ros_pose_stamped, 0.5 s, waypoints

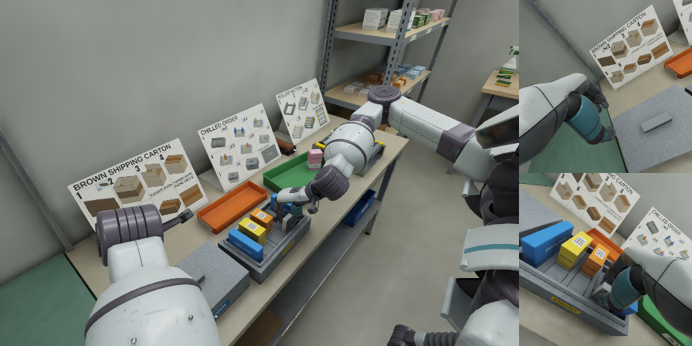R 608 13 947, 4 -1 -100, 100 1 4, 13, tips 22 40 153, 29 74 155, 6 73 155. L 709 499 1125, 0 0 -100, -100 5 0, 48, tips 21 -24 153, 30 -92 155, 6 -92 155. Base. Camera 271 635 1671, 48 -65 -59, -80 -60 1
right_pose: {position: {x: 0.6081, y: 0.0131, z: 0.9473}, orientation: {x: 0.704, y: 0.710, z: 0.010, w: 0.016}}
right_gripper: {position: 0.0131}
right_thumb: {thumb_x: 0.0216, thumb_y: 0.0401, thumb_z: 0.1531}
right_index: {index_x: 0.0288, index_y: 0.0738, index_z: 0.1548}
right_middle: {middle_x: 0.0062, middle_y: 0.0734, middle_z: 0.1546}
left_pose: {position: {x: 0.7086, y: 0.4986, z: 1.1251}, orientation: {x: 0.688, y: -0.726, z: -0.002, w: 0.000}}
left_gripper: {position: 0.0476}
left_thumb: {thumb_x: 0.0214, thumb_y: -0.0241, thumb_z: 0.1535}
left_index: {index_x: 0.0295, index_y: -0.0920, index_z: 0.1547}
left_middle: {middle_x: 0.0061, middle_y: -0.0923, middle_z: 0.1546}
base: {forward: 0.0000, left: 0.0000, turn_left: 0.000}

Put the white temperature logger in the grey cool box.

right_pose: {position: {x: 0.6080, y: 0.0131, z: 0.9453}, orientation: {x: 0.704, y: 0.710, z: 0.010, w: 0.016}}
right_gripper: {position: 0.0221}
right_thumb: {thumb_x: 0.0216, thumb_y: 0.0350, thumb_z: 0.1529}
right_index: {index_x: 0.0288, index_y: 0.0802, index_z: 0.1550}
right_middle: {middle_x: 0.0063, middle_y: 0.0806, middle_z: 0.1548}
left_pose: {position: {x: 0.7084, y: 0.4986, z: 1.1251}, orientation: {x: 0.688, y: -0.726, z: -0.002, w: 0.001}}
left_gripper: {position: 0.0481}
left_thumb: {thumb_x: 0.0214, thumb_y: -0.0240, thumb_z: 0.1534}
left_index: {index_x: 0.0295, index_y: -0.0922, index_z: 0.1547}
left_middle: {middle_x: 0.0057, middle_y: -0.0923, middle_z: 0.1544}
base: {forward: 0.0000, left: 0.0002, turn_left: 0.000}
